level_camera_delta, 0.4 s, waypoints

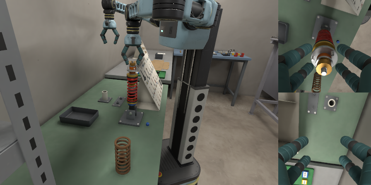R -189 112 1087, 0 100 0, -100 0 2, 50, tips 19 -33 131, 19 33 131, -19 33 131, -19 -33 131. L -28 176 794, 0 100 0, 100 0 8, 38, tips 18 27 131, 19 -27 131, -19 -27 131, -19 27 131. Base. Camera 511, 1 40 92, 100 -3 0

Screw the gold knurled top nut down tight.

R500500500500500500501t500500499i500500500m500500500r500500500 L490500496500438501490t500495500i500505500m500505500r500495500 B500500500
